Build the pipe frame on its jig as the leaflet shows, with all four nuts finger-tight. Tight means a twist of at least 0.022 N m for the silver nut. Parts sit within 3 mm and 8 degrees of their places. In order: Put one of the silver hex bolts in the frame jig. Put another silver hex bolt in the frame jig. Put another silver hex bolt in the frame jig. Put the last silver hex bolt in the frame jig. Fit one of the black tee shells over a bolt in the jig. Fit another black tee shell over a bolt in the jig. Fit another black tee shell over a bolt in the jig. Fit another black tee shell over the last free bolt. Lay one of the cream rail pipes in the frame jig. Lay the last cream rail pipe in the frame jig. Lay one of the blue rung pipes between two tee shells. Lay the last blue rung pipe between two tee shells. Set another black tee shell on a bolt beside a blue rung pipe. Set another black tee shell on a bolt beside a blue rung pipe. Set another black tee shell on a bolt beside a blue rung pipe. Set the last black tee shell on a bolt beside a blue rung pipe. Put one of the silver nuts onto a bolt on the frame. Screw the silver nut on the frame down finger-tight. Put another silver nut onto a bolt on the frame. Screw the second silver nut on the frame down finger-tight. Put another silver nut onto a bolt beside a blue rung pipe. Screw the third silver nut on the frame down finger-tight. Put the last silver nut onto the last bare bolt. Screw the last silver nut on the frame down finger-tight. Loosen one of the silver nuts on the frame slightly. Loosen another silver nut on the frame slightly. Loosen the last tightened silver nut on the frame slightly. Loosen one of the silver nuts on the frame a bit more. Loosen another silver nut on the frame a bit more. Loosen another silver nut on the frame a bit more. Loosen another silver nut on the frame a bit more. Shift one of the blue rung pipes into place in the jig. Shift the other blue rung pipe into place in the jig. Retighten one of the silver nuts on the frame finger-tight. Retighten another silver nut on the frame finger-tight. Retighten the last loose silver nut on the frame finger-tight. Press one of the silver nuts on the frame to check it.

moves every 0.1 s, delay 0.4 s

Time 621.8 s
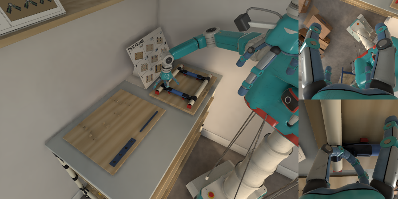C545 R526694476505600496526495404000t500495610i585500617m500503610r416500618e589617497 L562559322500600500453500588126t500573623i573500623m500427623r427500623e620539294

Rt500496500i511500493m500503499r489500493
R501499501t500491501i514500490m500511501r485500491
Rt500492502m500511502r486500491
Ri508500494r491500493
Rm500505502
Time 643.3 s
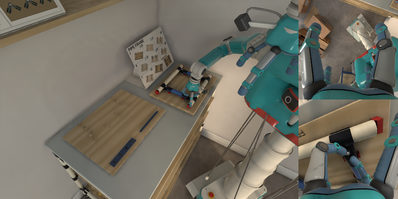C545 R562694453494600504401493512012t500487611i596500609m500513610r407500612e619630498 L562559322500600500453500588126t500573623i573500623m500427623r427500623e620539294

R500501501500498500500m500496501
R501501501501486499500m500496501
R501501501502468498500m500499501
R500500501502457498500t500506496i498500502m500494495r498500498
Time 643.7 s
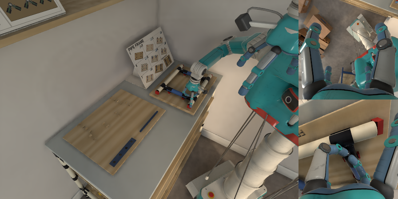C545 R562694453494600504401493510005t500489611i596500609m500507610r407500612e619630498 L562559322500600500453500588126t500573623i573500623m500427623r427500623e620539294

R501500501503453498500t500511492i495500504m500488489r501500500
R501500501503452498500t500514489m500484484r503500502
R500500500503453498500i495500504r504500503
R500500501503453498500t500514489i495500504m500483484r503500502
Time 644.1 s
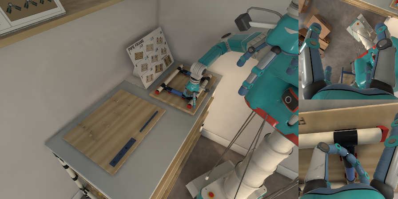C545 R562695453494600504405495470003t500488611i596500609m500505610r408500612e614623501 L562559322500600500453500588126t500573623i573500623m500427623r427500623e620539294

R500500501502453498500i495500504
R500500501502453498500i494500504
R500500501503453498500i494500504m500483485r499500499
R500500501502466499500
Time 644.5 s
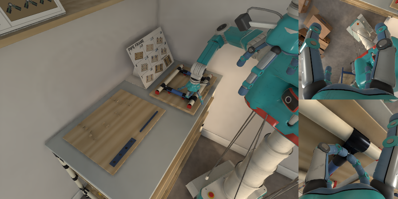C545 R562695453494600504448500414003t500489611i590500614m500505610r414500617e605611503 L562559322500600500453500588126t500573623i573500623m500427623r427500623e620539294

R500500502501484500500i495500503
hold
hold
R498500501t500509492m500487489r497500498
